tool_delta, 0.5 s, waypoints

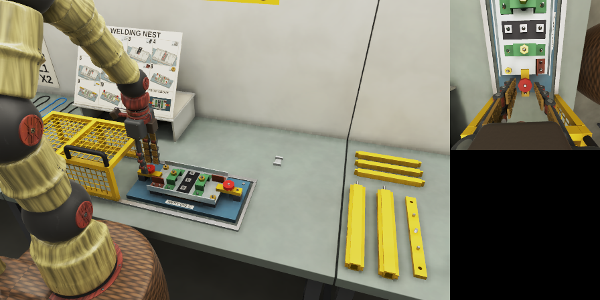R -255 694 872, 0 100 1, -29 1 -96, 42. Camera 1603, -1 60 80, 100 2 0

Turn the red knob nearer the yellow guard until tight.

R500500499500500367500
